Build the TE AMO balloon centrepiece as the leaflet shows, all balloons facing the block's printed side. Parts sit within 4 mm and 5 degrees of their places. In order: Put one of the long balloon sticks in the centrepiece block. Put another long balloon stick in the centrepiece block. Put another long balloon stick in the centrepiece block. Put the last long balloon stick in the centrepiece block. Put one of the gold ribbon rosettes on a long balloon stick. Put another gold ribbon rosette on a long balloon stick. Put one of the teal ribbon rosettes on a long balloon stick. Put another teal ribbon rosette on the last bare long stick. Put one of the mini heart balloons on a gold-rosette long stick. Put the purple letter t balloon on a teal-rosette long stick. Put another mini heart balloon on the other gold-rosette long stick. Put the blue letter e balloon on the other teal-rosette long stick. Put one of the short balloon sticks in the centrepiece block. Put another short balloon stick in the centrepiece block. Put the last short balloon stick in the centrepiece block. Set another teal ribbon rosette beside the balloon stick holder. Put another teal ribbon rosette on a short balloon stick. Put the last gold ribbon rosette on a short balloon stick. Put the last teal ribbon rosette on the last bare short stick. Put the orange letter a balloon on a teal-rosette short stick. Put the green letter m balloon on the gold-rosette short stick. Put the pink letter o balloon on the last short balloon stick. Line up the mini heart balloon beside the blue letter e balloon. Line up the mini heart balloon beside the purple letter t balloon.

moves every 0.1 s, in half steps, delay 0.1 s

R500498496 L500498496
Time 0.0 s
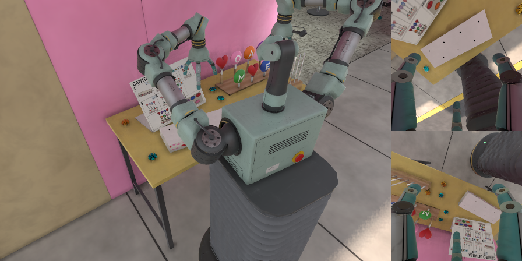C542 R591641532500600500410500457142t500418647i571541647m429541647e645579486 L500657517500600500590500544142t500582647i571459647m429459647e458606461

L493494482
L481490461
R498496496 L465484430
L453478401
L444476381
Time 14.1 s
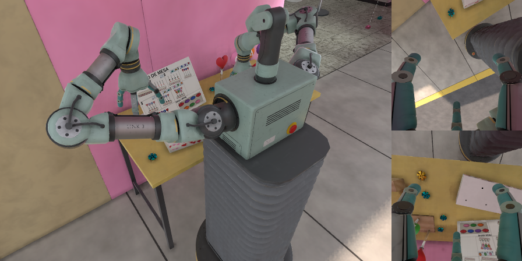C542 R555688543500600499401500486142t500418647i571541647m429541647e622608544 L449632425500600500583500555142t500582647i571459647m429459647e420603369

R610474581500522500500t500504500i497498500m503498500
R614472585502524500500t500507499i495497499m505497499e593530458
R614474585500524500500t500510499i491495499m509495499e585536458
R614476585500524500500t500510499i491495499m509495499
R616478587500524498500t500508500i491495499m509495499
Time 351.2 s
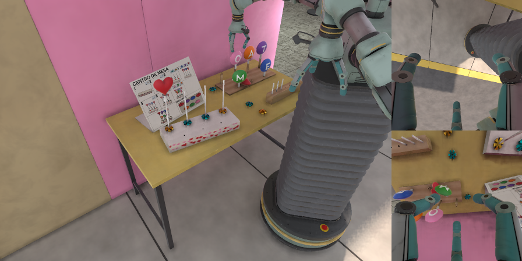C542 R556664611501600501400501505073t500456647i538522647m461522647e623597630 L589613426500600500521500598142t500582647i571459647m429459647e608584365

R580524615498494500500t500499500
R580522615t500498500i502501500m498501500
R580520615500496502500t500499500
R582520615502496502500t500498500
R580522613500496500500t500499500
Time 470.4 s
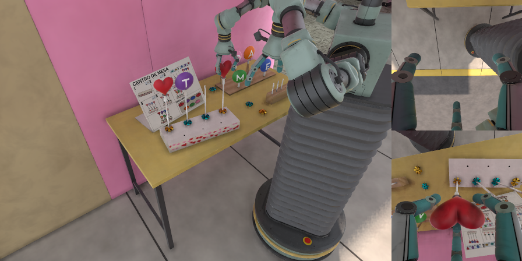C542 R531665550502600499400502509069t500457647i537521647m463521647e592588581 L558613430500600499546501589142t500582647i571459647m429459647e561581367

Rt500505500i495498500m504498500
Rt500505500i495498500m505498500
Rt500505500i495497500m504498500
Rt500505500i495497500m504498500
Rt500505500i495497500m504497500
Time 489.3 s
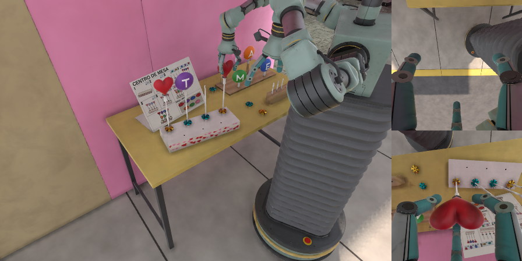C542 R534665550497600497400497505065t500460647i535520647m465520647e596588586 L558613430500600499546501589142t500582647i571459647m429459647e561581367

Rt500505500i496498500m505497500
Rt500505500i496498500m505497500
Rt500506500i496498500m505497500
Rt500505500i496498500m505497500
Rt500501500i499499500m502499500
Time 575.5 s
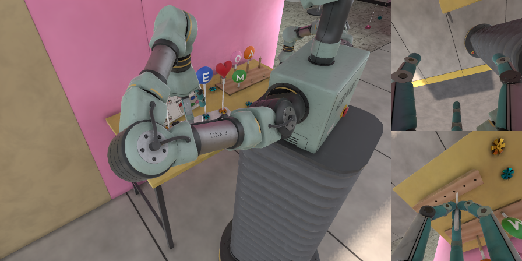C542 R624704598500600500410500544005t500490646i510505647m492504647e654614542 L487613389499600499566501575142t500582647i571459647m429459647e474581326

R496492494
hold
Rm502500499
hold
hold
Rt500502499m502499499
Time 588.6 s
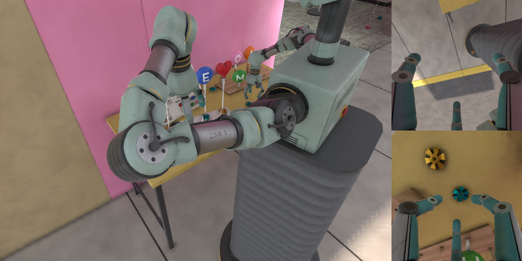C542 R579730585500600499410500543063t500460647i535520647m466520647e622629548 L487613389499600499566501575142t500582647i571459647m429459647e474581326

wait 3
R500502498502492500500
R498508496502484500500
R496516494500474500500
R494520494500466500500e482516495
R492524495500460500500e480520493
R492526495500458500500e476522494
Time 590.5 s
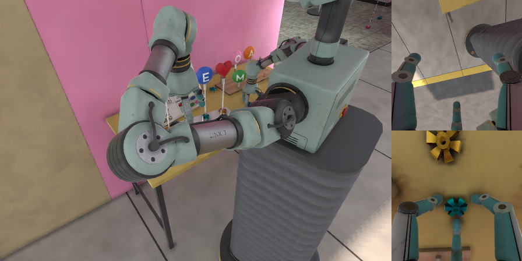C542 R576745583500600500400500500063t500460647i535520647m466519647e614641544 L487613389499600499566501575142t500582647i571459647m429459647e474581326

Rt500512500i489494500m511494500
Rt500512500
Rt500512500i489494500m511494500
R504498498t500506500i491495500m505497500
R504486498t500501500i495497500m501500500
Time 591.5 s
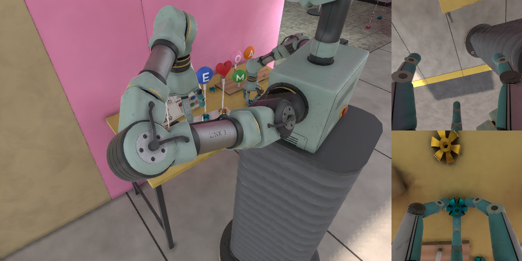C542 R576739583500600500400500500037t500474647i523514646m477514647e618636546 L487613389499600499566501575142t500582647i571459647m429459647e474581326

R502452498e512468507
Re500482504
hold
hold
hold
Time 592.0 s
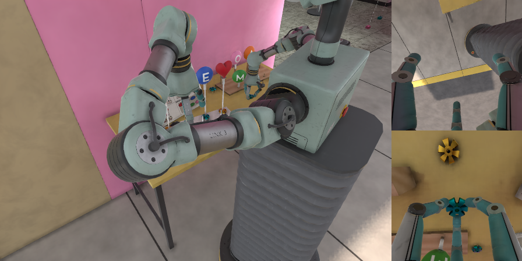C542 R576731583500600500400500500037t500474647i523514646m477514647e621629548 L487613389499600499566501575142t500582647i571459647m429459647e474581326

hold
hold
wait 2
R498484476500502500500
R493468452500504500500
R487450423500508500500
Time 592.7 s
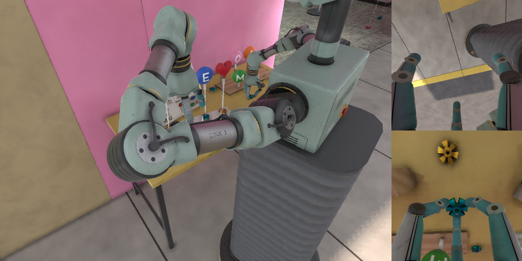C542 R576730582500600500400500500037t500474647i523514646m477514647e621629548 L487613389499600499566501575142t500582647i571459647m429459647e474581326

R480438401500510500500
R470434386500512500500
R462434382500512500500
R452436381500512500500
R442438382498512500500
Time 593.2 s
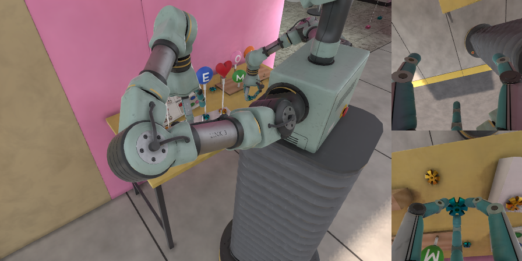C542 R570718561500600501400500508033t500476646i522513646m479513646e627620549 L487613389499600499566501575142t500582647i571459647m429459647e474581326

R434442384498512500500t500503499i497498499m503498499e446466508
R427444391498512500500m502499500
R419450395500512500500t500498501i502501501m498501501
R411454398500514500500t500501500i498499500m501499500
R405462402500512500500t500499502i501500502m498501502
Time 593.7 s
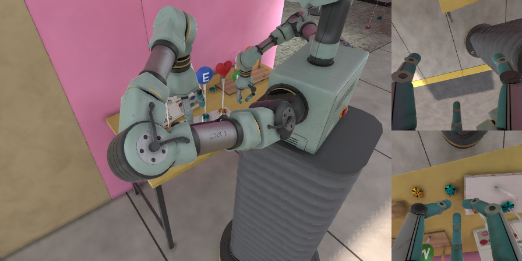C542 R555707539499600500401499516026t500479645i518511645m483510645e618614550 L487613389499600499566501575142t500582647i571459647m429459647e474581326

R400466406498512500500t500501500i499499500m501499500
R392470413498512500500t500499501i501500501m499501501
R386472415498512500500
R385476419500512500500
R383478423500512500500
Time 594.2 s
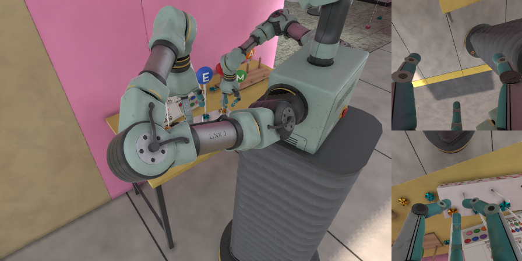C542 R531701520500600500403500525026t500479646i519510646m482511646e588609546 L487613389499600499566501575142t500582647i571459647m429459647e474581326

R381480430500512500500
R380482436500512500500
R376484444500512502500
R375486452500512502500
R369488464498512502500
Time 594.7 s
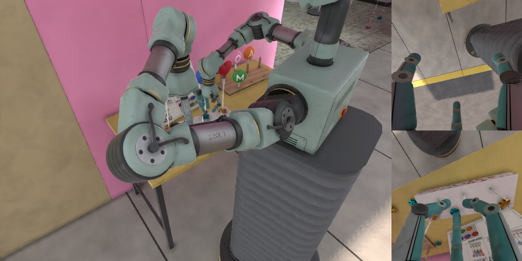C542 R508698508500600500405500533026t500479646i519510646m482511646e568608536 L486613388499600500566501575142t500582647i571459647m429459647e474581326

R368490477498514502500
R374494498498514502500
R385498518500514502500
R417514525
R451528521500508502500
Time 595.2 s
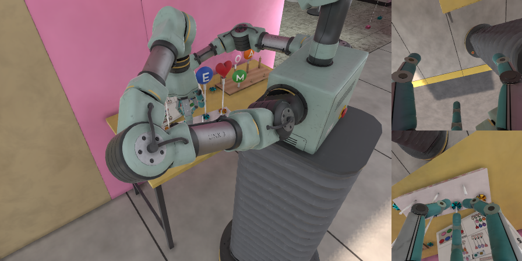C542 R481697506500600499409501542026t500479646i519510646m482511646e548613520 L486613388499600500566501575142t500582647i571459647m429459647e474581326

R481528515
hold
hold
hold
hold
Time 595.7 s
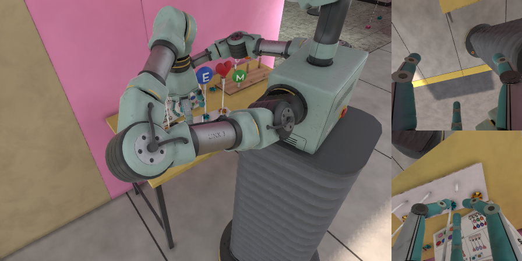C542 R477701509500600499410500544026t500479646i519510646m482511646e544619514 L487613388499600499566501575142t500582647i571459647m429459647e474581326

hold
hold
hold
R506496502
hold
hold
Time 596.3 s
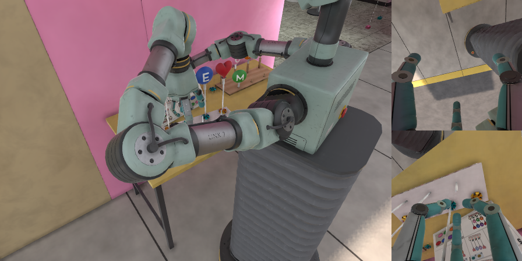C542 R477701509500600499410500544026t500479646i519510646m482511646e544619515 L486613388499600500566501575142t500582647i571459647m429459647e474581326

hold
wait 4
R527498490500504500500
R553500481500508500500
R586502470502514500500
R612504467500520500500t500499500i500501500m499500500e554458563
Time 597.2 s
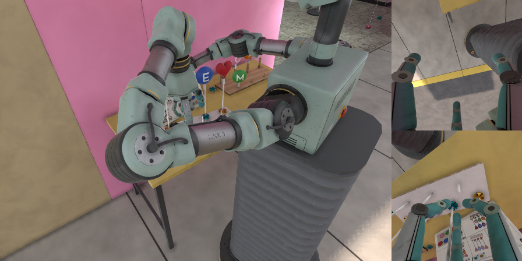C542 R480701508500600499411500545026t500479646i519510646m482511646e546618517 L486613388499600500566501575142t500582647i571459647m429459647e474581326

R630504467500526500500
R639506473498530500500t500497500i503502500m497502500
R641508485498532498500
R642510501498534498500t500496500i504502500m496502500
R640512519500538498500t500496500i504502500m496502500
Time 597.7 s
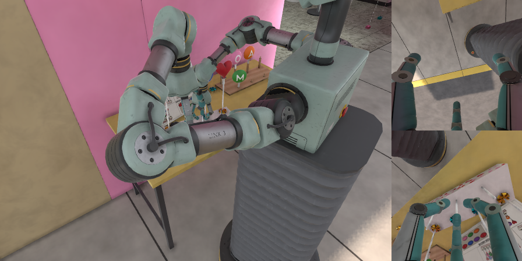C542 R504703502499600500420499560031t500476647i520512646m480512646e559609530 L487613388499600500566501575142t500582647i571459647m429459647e474581326

R639514535500540498500t500496500i504502500m496502500
R633518547500540500500t500495500i505503500m495503500
R628524558498542500500t500496500e622530558
R619530570500542500500t500494500i505503500m495503500e626540552
R612538581500542498500t500496500e627544544
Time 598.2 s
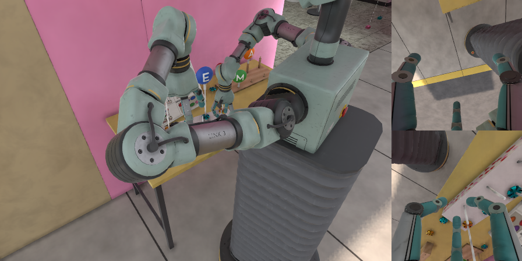C542 R531706509499600500439499580045t500470647i526515646m474515646e579607542 L487613388499600500566501575142t500582647i571459647m429459647e474581326

R600542590500542500500t500494500i505503500m495503500e622544532
R592548594500542500500e624548524
R584552597500542500500t500495500i505503500m495503500e611546515
R581558599500540500500
R573562601502538500500
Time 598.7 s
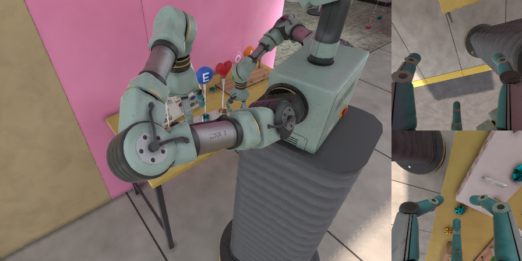C542 R551715526499600500466500594059t500462647i532519646m468519646e605617549 L487613389499600500566501575142t500582647i571459647m429459647e474581326

R563564598502536500500
R548558587502532500500
R535550570500524500500
R521532545500516500500
R512516523
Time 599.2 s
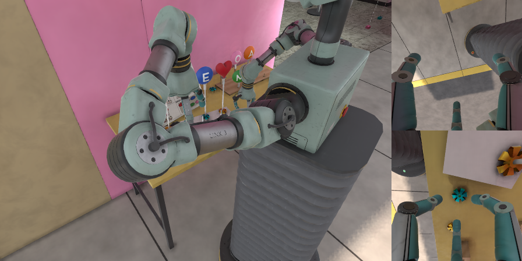C542 R563728545500600500489500599064t500460647i535520646m466520646e617624549 L487613389499600500566501575142t500582647i571459647m429459647e474581326

hold
hold
hold
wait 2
R500498498
R498498496
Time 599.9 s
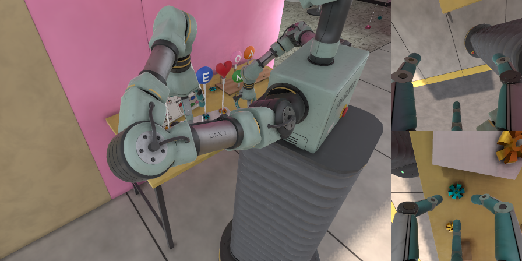C542 R564730548500600500493500600064t500460647i535520646m466520646e618625549 L487613389499600500566501575142t500582647i571459647m429459647e474581326

hold
hold
hold
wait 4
R500508496500492500500
R496520494500484500500
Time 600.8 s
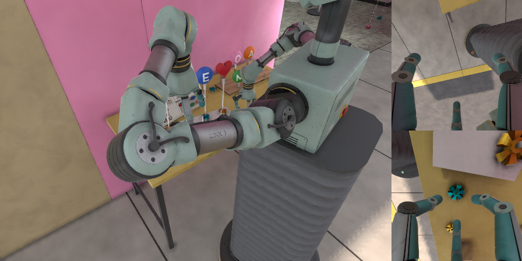C542 R564731548500600500493500600064t500460647i535520646m466520646e617625549 L487613389499600499566501575142t500582647i571459647m429459647e474581326

R489536491500476500500
R487544491500474500500
R488548493500478500500
R492548495500482500500
R496546496
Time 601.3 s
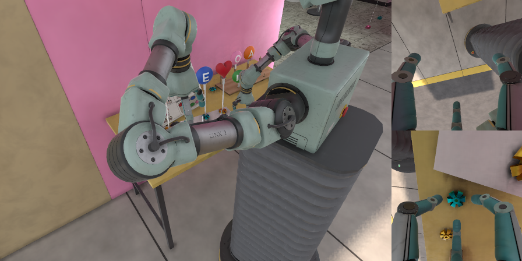C542 R561739547500600500478500597064t500460647i535520646m466520646e612631547 L487613389499600500566501575142t500582647i571459647m429459647e474581326

R502542496
R504528498
hold
hold
Rt500504500i497498500m503498500
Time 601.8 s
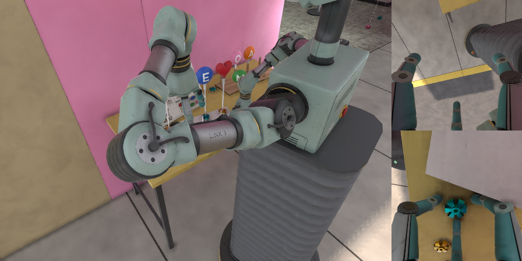C542 R561745546500600500474500597064t500460647i535520646m466520646e610635546 L487613389499600499566501575142t500582647i571459647m429459647e474581326

Rt500512500i490494500m510494500
Rt500512500
Rt500512500i490494500m510494500
R502498500t500505500i491495500m509495500
R502484500t500501500i496498500m504498500
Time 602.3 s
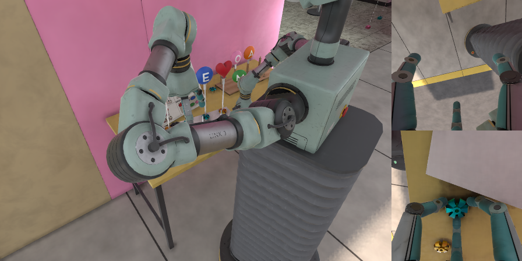C542 R561745546500600500474500597040t500473647i525514646m475514647e610635546 L487613388499600500566501575142t500582647i571459647m429459647e474581326

R502468500t500503499i498499499m502499499
R504448498t500506498i496498498m504497498
R504434498
R502428496i496497498e517450513
R502432496m505497498
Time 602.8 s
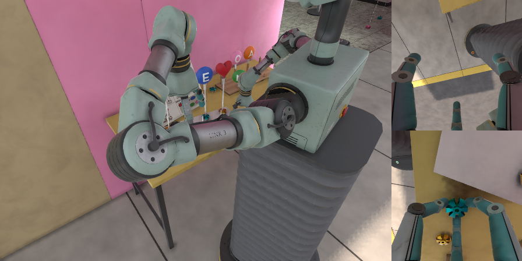C542 R561739546500600500474500597038t500474647i524514646m476514647e613631547 L487613389499600499566501575142t500582647i571459647m429459647e474581326

R502452498500500500500
R500472498t500505498i495497498m506497498
hold
hold
hold
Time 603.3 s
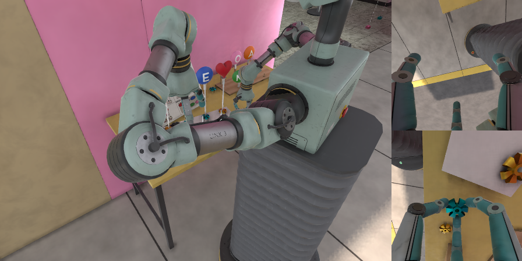C542 R561730546500600500475500597037t500474646i523514646m477514646e615625549 L487613389499600499566501575142t500582647i571459647m429459647e474581326

hold
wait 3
R508478503
R517456511
R528436526500496500500
R537428542500492500500
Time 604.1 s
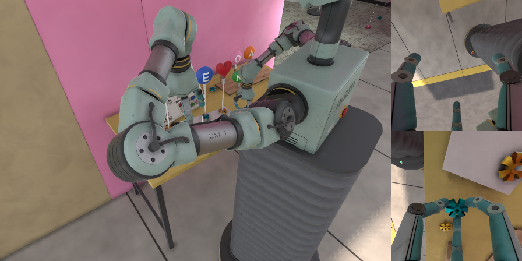C542 R562727547500600500475500597037t500474646i523514646m477514646e616623549 L487613389499600499566501575142t500582647i571459647m429459647e474581326

R540440568500482500500
R542458589500472500500
R543476607500466500500
R546484615500462500500
R548488619500462500500
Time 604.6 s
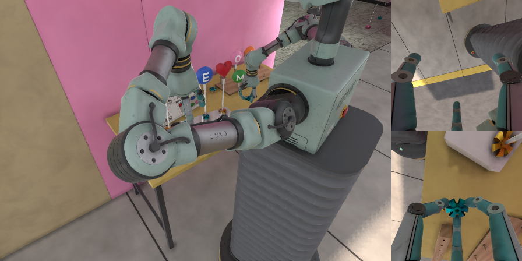C542 R571717563500600500459500591037t500474646i523514646m477514646e628618549 L487613389499600500566501575142t500582647i571459647m429459647e474581326

R546486619500460500500
R546486615502462500500
R541488610502462500500e478516501
R536490592502468500500e472512502
R527492572502474500500e474514500
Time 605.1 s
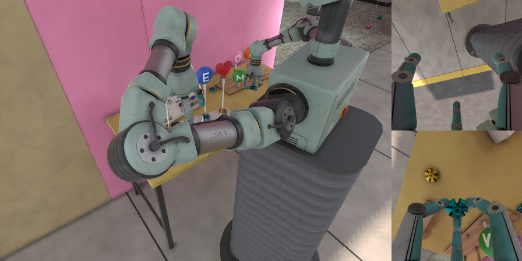C542 R579715585500600500439500579037t500475646i523514646m477514646e628620549 L487613389499600499566501575142t500582647i571459647m429459647e474581326

R519494545502482500500e482512499
Re486506501
hold
hold
hold
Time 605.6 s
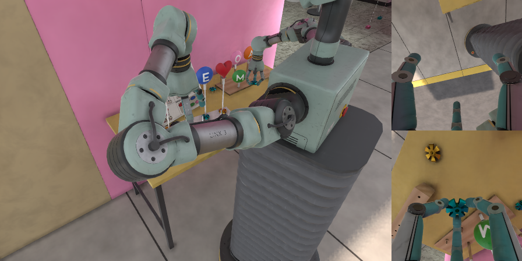C542 R583714594500600500429500571037t500475646i523514646m477514646e625621549 L487613389499600499566501575142t500582647i571459647m429459647e474581326

hold
hold
R500496496
R498496496 B500499500
hold
R498498496 B500498500
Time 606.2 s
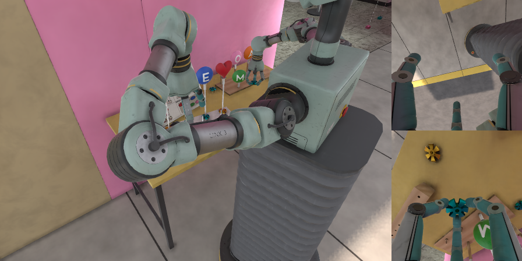C542 R582714594500600500429500571037t500475646i523514646m477514646e625621549 L487613389499600499566501575142t500582647i571459647m429459647e474581326

R498498494 B500497500
R495498492 B500497500
R495498492 B500497500
R495496490 B499496500
R493496488 B499495500
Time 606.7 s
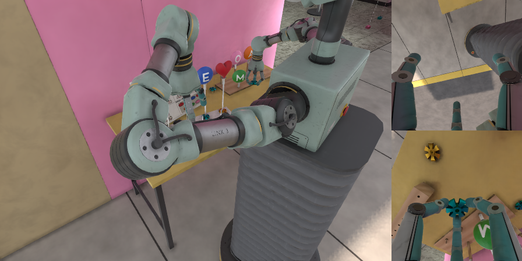C542 R582714595500600500429500571037t500475646i523514646m477514646e626621550 L488613390499600499566501575142t500582647i571459647m429459647e475581327

R493496488 B500495500
R493498488 B500495500
R489498489 B500494500
R489498487 B500493500
R489496487 B499493500
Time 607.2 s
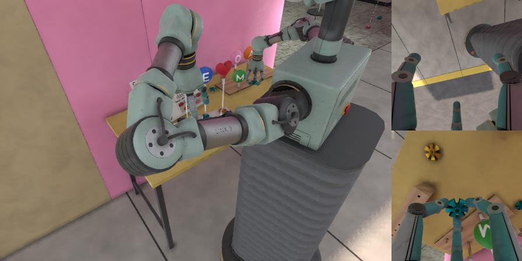C542 R583714595500600501429500571037t500475646i523514646m477514646e628621552 L490613392499600500566501575142t500582647i571459647m429459647e477581329

R489498485 B499493500
R489496483 B500493500
R487496481 B500492500
R485498481 B499491500
R483498481 B499491500
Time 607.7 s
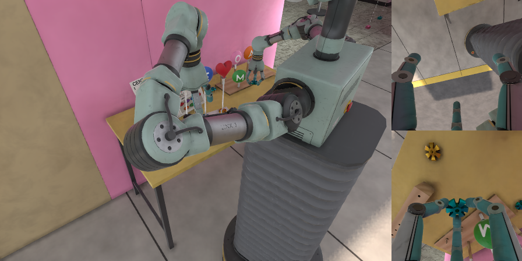C542 R583714595500600501429500571037t500475646i523514646m477514646e630620555 L493613395499600500566501575142t500582647i571459647m429459647e480581331

R485498481 B499491500
R485496481 B500490500
R483496479 B500489500
R481496479 B499489499
R480498477 B499489499
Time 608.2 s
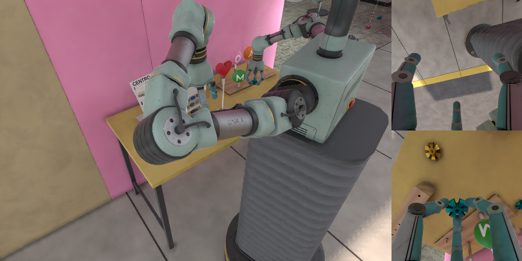C542 R583714595500600501429500571037t500475646i523514646m477514646e633620559 L497613399499600500566501575142t500582647i571459647m429459647e484581335

R482496477 B499489500
R480496475 B499488500
R478498475 B499488500
R478498475 B500488500
R478498473 B499487500
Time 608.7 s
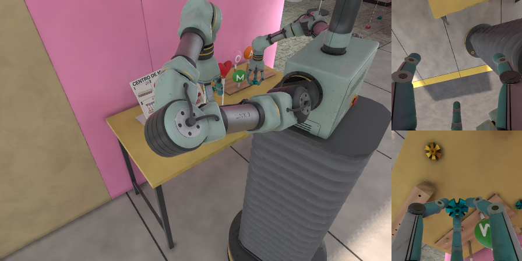C542 R583714595500600501430500571037t500475646i523514646m477514646e636619563 L501613403499600499567501575142t500582647i571459647m429459647e488581340

R476498473 B499486500
R478498473 B499486500
R478498473 B499486500
R476496471 B499486500
R474496470 B499486500
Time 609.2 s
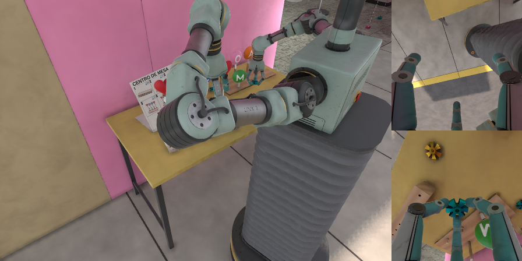C542 R584714595500600500430500571037t500475646i523514646m477514646e639619570 L507613409499600499567501575142t500582647i571459647m429459647e494581346

R472496470 B499485500
R472498470 B499485500
R474498470 B499485500
R474498470 B499484500
R472496470 B499484500
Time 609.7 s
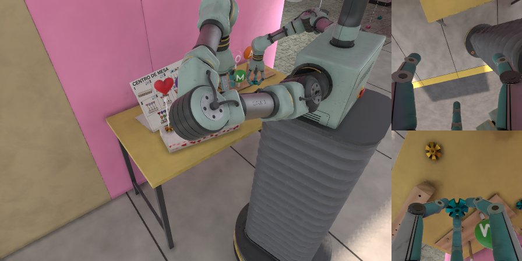C542 R584714595500600501430500571037t500475646i523514646m477514646e641619576 L513613415499600500567501575142t500582647i571459647m429459647e500581352

R472496470 B499484500
R472496468e472494498 B499484499
R470498466e468496498 B499483500
R470498466e466496498 B499483500
R472500468498500500500 B499483500
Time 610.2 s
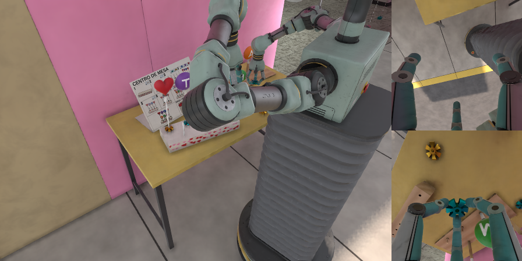C542 R583714595500600501430499571037t500475646i523514646m477514646e642618580 L519613420499600500567501575142t500582647i571459647m429459647e505581357

R472498468 B499483500
R470496468 B499483500
R470496466 B499483500
R470496466 B499483500
R470496466 B499482500
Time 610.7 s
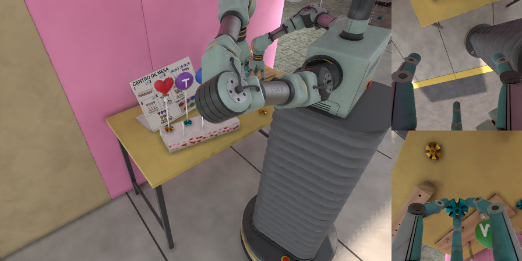C542 R584714595500600500430500571037t500475646i523514646m477514646e643618587 L525613427499600499567501575142t500582647i571459647m429459647e512581363

R470498466 B499482499
R470498466 B499482499
R470498466 B499483500
R468498464 B499482500
R468496464 B499482500
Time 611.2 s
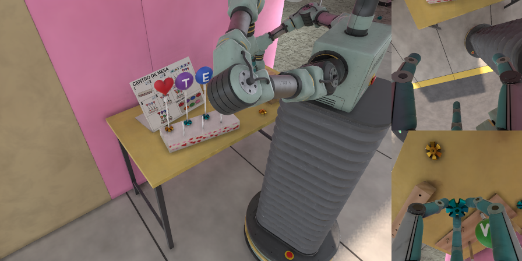C542 R584714595500600500430500571037t500475646i523514646m477514646e644618593 L533613435499600499567501574142t500582647i571459647m429459647e520581372

R468498464 B499482500
R470498466 B499482500
R470498466 B499482500
R470498466 B498482500
R470498464 B498482500
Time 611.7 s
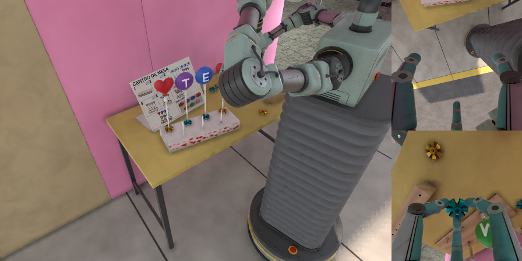C542 R584714595500600500430500571037t500475646i523514646m477514646e644618598 L539613441499600499567501574142t500582647i571459647m429459647e525581377

R470496464 B499482500
R470496466 B499483500
R468498468 B499483500
R468498466 B499482499
R470498466 B499482499
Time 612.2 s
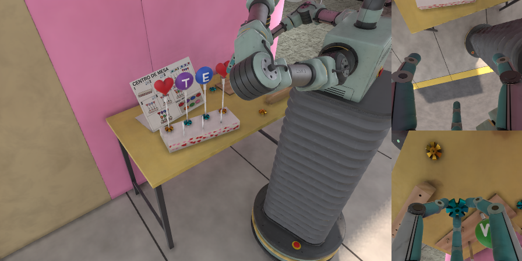C542 R584714595500600500430500571037t500475646i523514646m477514646e644619603 L546613448499600500567501574142t500582647i571459647m429459647e534581385

R472498466 B499483500
R472496466 B499483500
R470496466 B499483500
R470496468 B499483500
R472498468e461498481 B499483500
